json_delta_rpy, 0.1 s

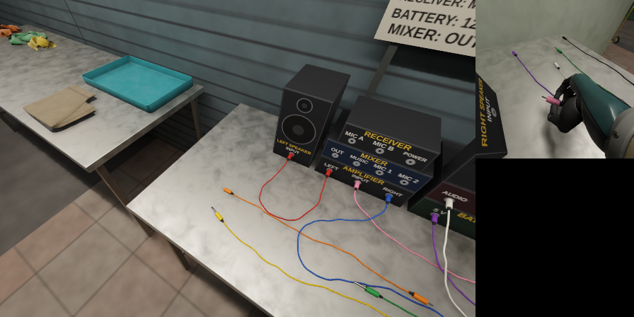R 151 -801 46, 3 -53 -85, -100 -7 1, 2, tips 18 35 105, 18 58 108, 7 44 67, -10 41 59, -21 40 53. Base. Camera 131 -12 653, 67 -3 -74, -5 -100 -1

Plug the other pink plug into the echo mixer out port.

{"arm": {"position": {"x": -0.9, "y": 19.6, "z": 11.7}, "rotation": {"roll": 1.3, "pitch": 0.1, "yaw": 2.0}, "grip": 0.00, "thumb": {"thumb_x": 0.1, "thumb_y": 1.4, "thumb_z": -0.9}, "index": {"index_x": 0.5, "index_y": -1.5, "index_z": -0.9}, "middle": {"middle_x": 0.0, "middle_y": 0.0, "middle_z": -1.0}, "little": {"little_x": -0.3, "little_y": 1.2, "little_z": -0.9}}}
